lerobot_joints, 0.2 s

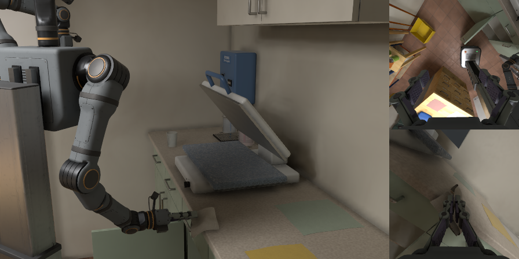R joints -29 -4 75 -131 -54 -75, 338 -336 25, 77 -64 -6, -46 -61 64, 2. L joints 3 145 111 144 -76 12, 403 339 518, 0 0 -100, 0 -100 0, 106. Torso joints 936. Camera -775 -1001 685, 84 49 -25, 50 -86 -1
{"right_j1.pos": -29.4, "right_j2.pos": -3.6, "right_j3.pos": 75.3, "right_j4.pos": -130.6, "right_j5.pos": -54.3, "right_j6.pos": -75.5, "right_grip.pos": 2, "left_j1.pos": 3.3, "left_j2.pos": 144.7, "left_j3.pos": 111.2, "left_j4.pos": 143.5, "left_j5.pos": -76.0, "left_j6.pos": 12.4, "left_grip.pos": 100, "t1.pos": 935.9}

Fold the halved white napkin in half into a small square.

{"right_j1.pos": -29.1, "right_j2.pos": -3.6, "right_j3.pos": 75.0, "right_j4.pos": -130.4, "right_j5.pos": -53.9, "right_j6.pos": -75.6, "right_grip.pos": 0, "left_j1.pos": 3.5, "left_j2.pos": 144.6, "left_j3.pos": 111.3, "left_j4.pos": 143.4, "left_j5.pos": -76.1, "left_j6.pos": 12.5, "left_grip.pos": 100, "t1.pos": 935.9}
